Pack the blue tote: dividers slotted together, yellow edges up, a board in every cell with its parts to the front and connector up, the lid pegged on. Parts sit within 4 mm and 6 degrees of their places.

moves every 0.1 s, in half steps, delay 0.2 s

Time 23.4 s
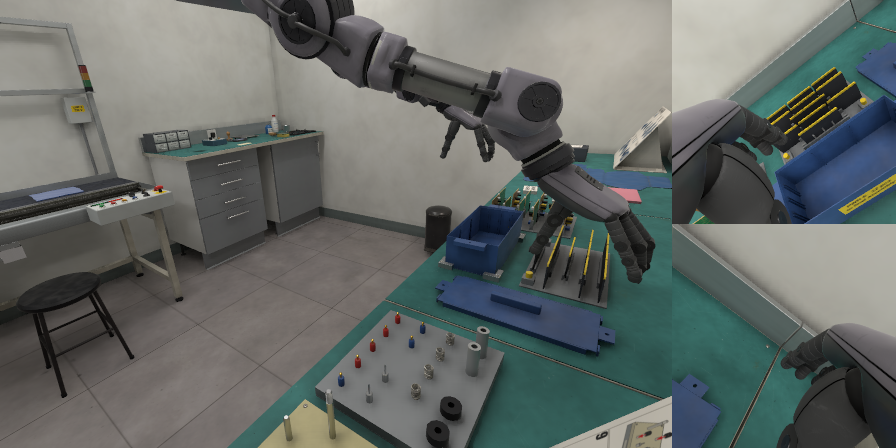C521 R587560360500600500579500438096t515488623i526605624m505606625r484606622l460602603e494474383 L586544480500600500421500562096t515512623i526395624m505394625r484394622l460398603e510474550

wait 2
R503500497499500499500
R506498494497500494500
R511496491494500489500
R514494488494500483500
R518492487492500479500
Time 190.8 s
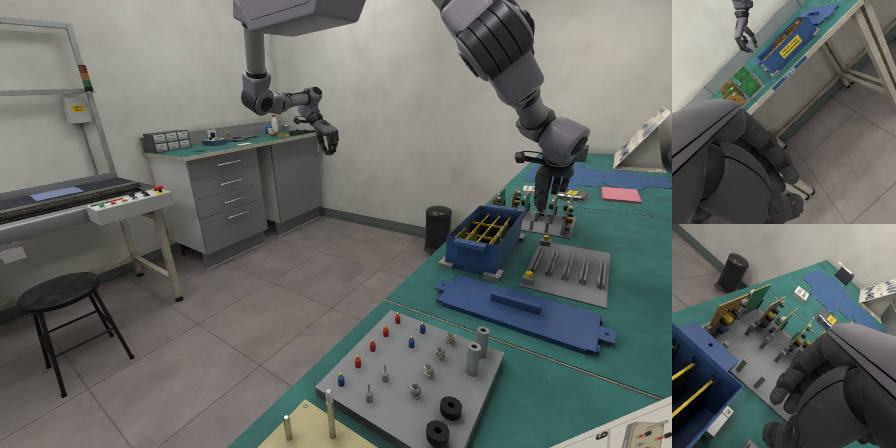C521 R634576465503600508550492586016t515532624i522562626m505563625r489540566l473538559e565484403 L488557614510599498431509572008t515465624i521442625m505442625r489460566l473462559e431499567

R524502515497536500500
R526502514497538500500
R527500515499538499500
R524500515499538499500
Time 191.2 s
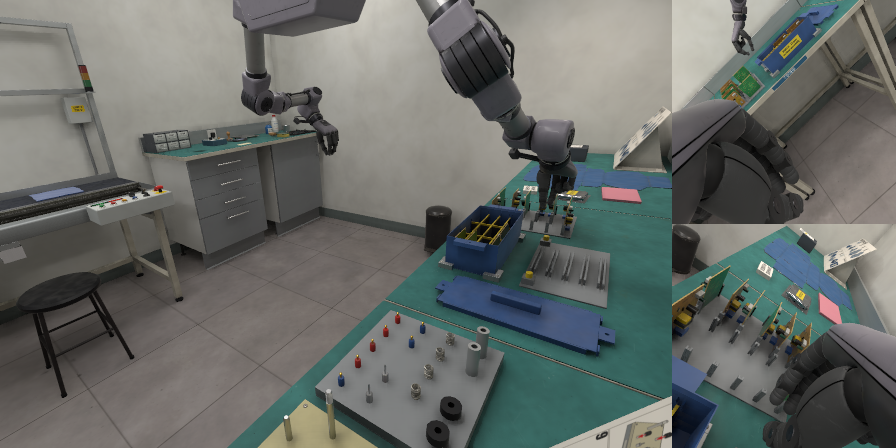C521 R639576468504600506571493570015t515532624i522561626m505562625r489540566l473538559e560491408 L488557614510599498431509572008t515465624i521442625m505442625r489460566l473462559e431499567

R524502515499538499500
R526502516499538499500
R526502514497538500500
R524502515497538500500
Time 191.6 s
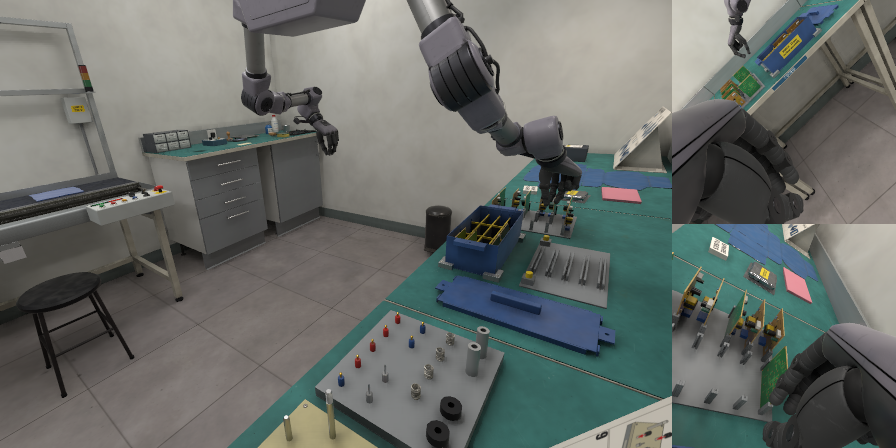C521 R644576471505600504587493549015t515532624i522561626m505562625r489540566l473538559e557496416 L488557614510599498431509572008t515465624i521442625m505442625r489460566l473462559e431499567

R526500514500536500500
R524500515500538500500
R524498512500538500500
R523498514499538499500
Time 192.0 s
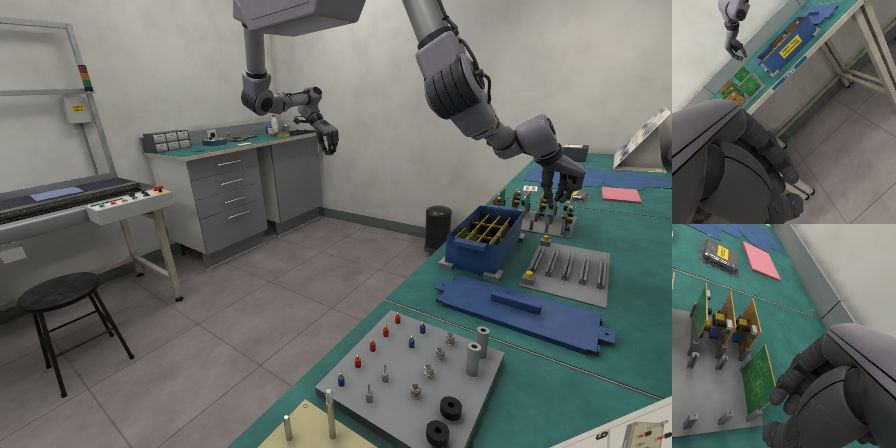C521 R649576474506600502597494525015t515532624i522561626m505562625r489540566l473538559e558501425 L488557614510599498431509572008t515465624i521442625m505442625r489460566l473462559e431499567

R524500512499536499500
R524500515499536501500
R524500515499536501500
R524500515500538500500
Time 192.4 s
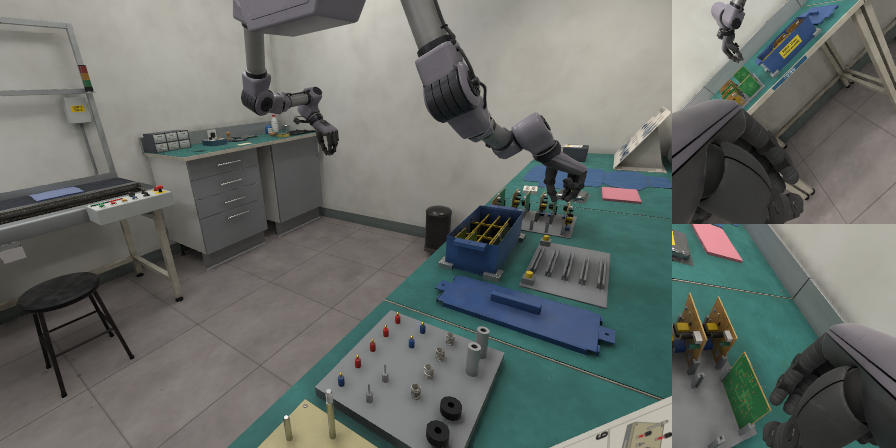C521 R654576476506600501600494498015t515532624i522561626m505562625r489540566l473538559e560503435 L488557614510599498431509572008t515465624i521442625m505442625r489460566l473462559e431499567

R526502516500538500500
R526502514499536501500
R526500514499536501500
R524500515500538500500
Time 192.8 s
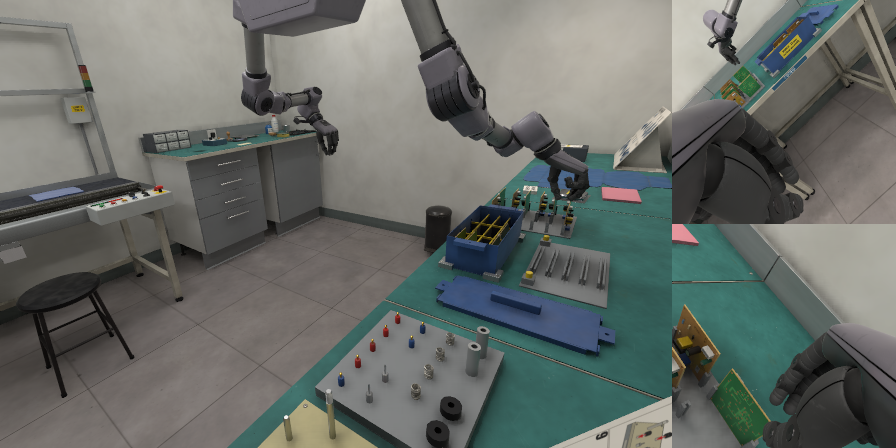C521 R659576479505600499596495472015t515532624i522561626m505562625r489540566l473538559e564504447 L488557614510599498431509572008t515465624i521442625m505442625r489460566l473462559e431499567

R523502514499534499500
R521506512497530500500
R514514508499520501500
R507522504500512500500
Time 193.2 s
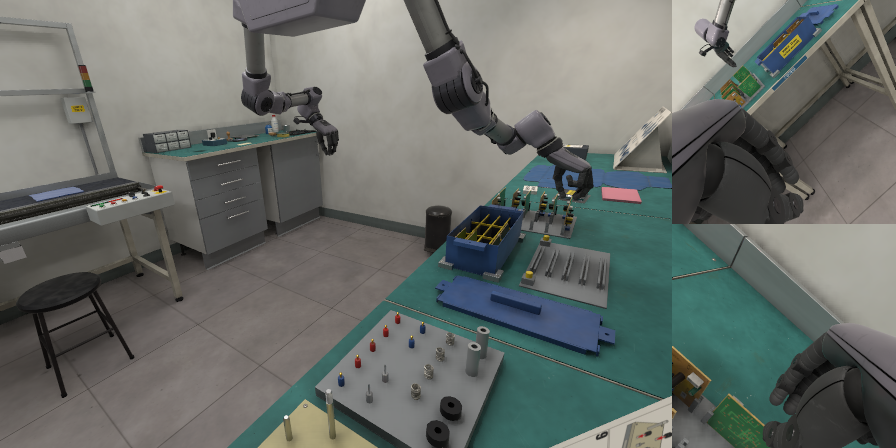C521 R664576482505600498586495449015t515532624i522561626m505562625r489540566l473538559e571501460 L488557614510599498431509572008t515465624i521442625m505442625r489460566l473462559e431499567

R500522500
R499516499
R500508500
hold
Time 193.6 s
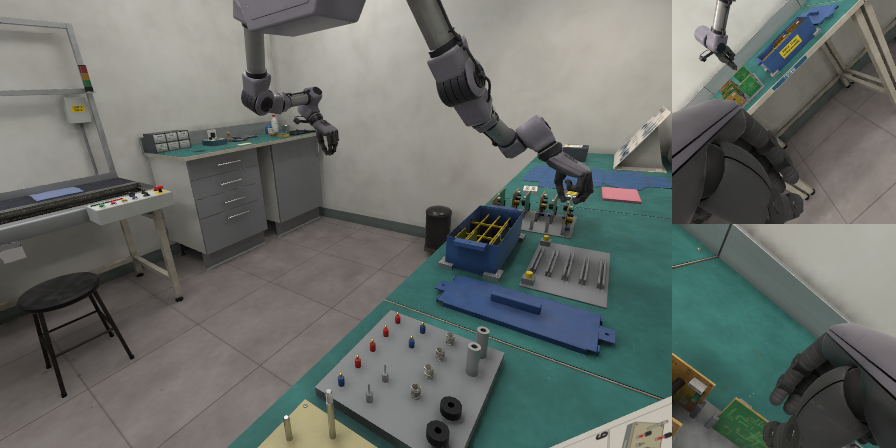C521 R665580483504600497582495443015t515532624i522561626m505562625r489540566l473538559e575498468 L488557614510599498431509572008t515465624i521442625m505442625r489460566l473462559e431499567

hold
R500504500
R500508500
R500512500
R500514500
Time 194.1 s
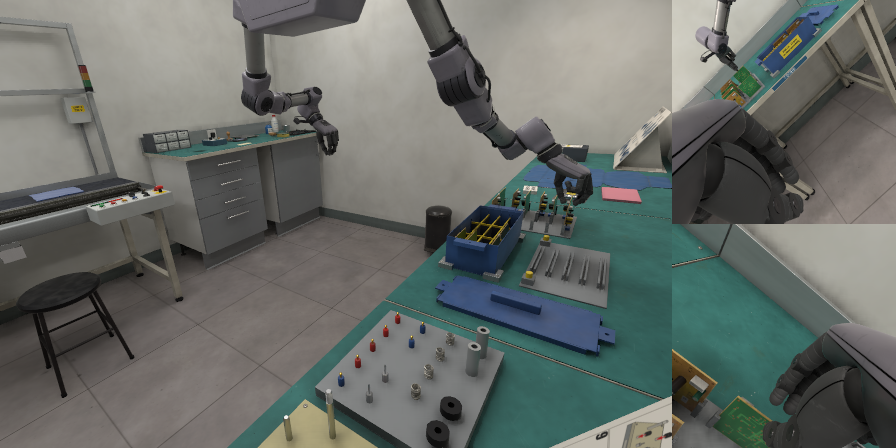C521 R666581483504600497582495443015t515532624i522561626m505562625r489540566l473538559e576497469 L488557614510599497431509572008t515465624i521442625m505442625r489460566l473462559e431499567

R500516500
R499514501
R499510501
R500506500
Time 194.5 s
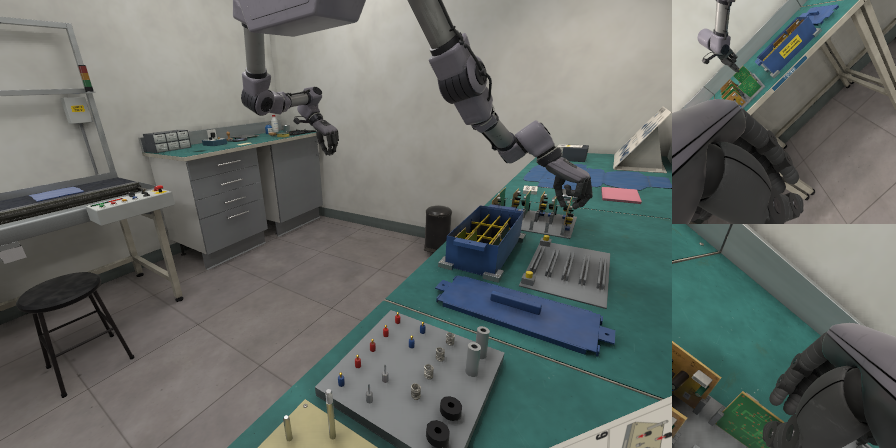C521 R666584483504600497582495443015t515532624i522561626m505562625r489540566l473538559e578496472 L488557614510599498431509572008t515465624i521442625m505442625r489460566l473462559e431499567

hold
R500502500
hold
hold
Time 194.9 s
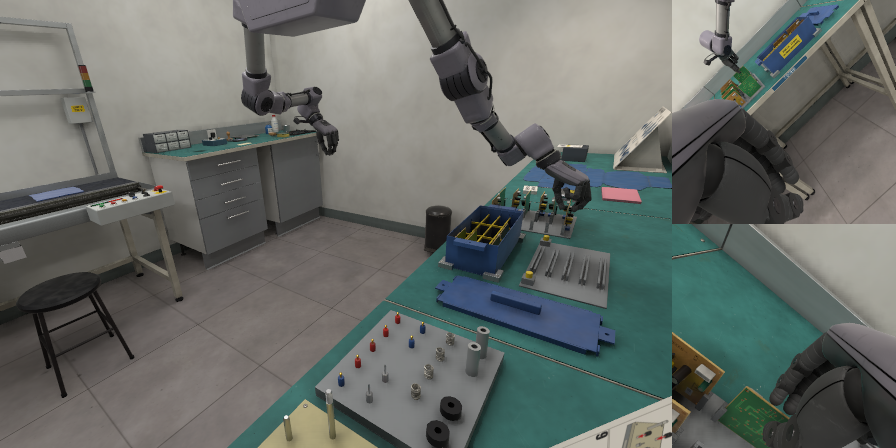C521 R665586483504600497582495443015t515532624i522561626m505562625r489540566l473538559e579495473 L488557614510599498431509572008t515465624i521442625m505442625r489460566l473462559e431499567

Rt500502500i500497500m500498500
Rt500505500i499494500m500495500
Rm500495500
Rt500505500i499494500m500495500
Rt500505500i499494500m500495500
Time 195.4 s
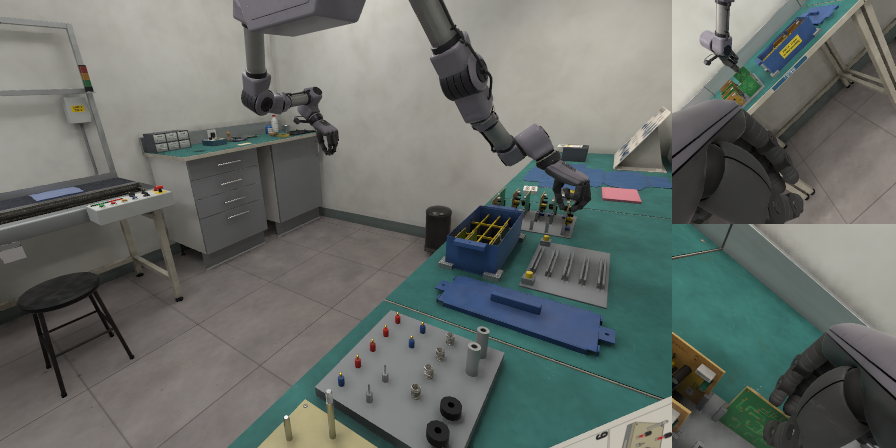C521 R665586483504600497582495443011t515534624i521559626m505560625r489540566l473538559e579495474 L488557614510599498431509572008t515465624i521442625m505442625r489460566l473462559e431499567

Rm500495500
Rt500505500m500495500
Rt501507497i499493497m500497498
Rt502521491i499487495m500492495r500500497l500500498
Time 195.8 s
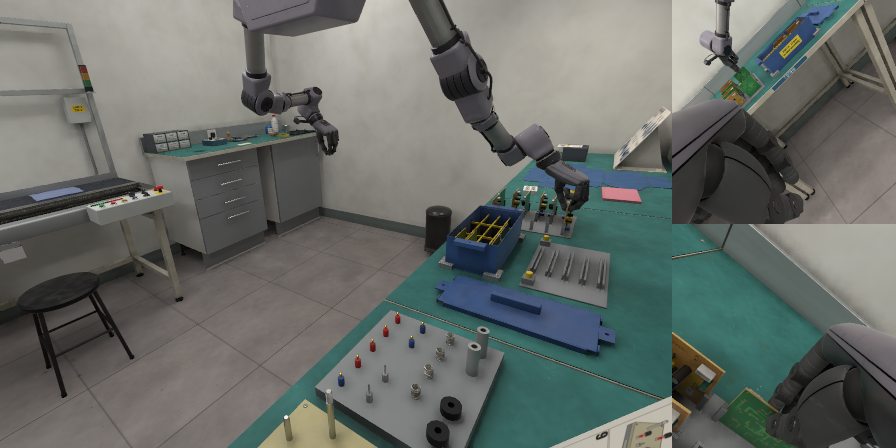C521 R665586483504600497582495443000t515539625i521553626m505553626r489540566l473538559e579495474 L488557614510599498431509572008t515465624i521442625m505442625r489460566l473462559e431499567

Rt504532483i498481491m500487491
Rt505534481i498480490m500486491r500500497l500500497
R500498500i498479490m500485491r500500497
R500494500l500500498
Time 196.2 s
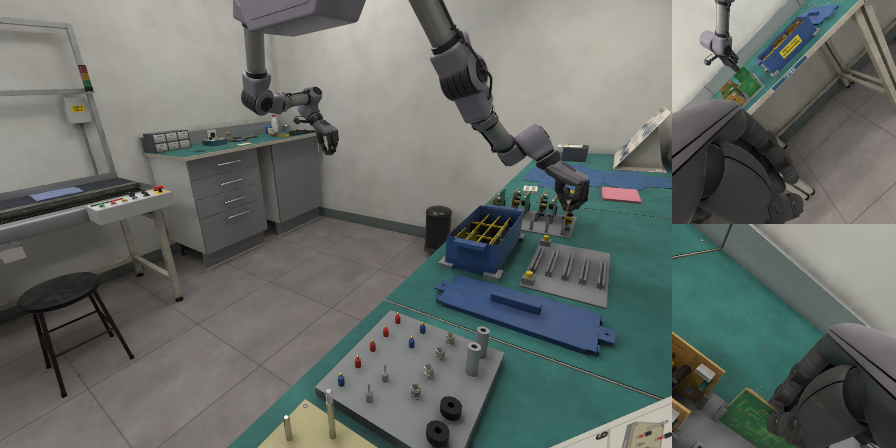C521 R665586483504600497582495443000t515541624i521552626m505551625r489540564l473538558e579495474 L488557614510599497431509572008t515465624i521442625m505442625r489460566l473462559e431499567

R500490500t505533482r500500497l500500498
R501482501r500500497l500500498
R500474500
R500468500r500501497l500501498
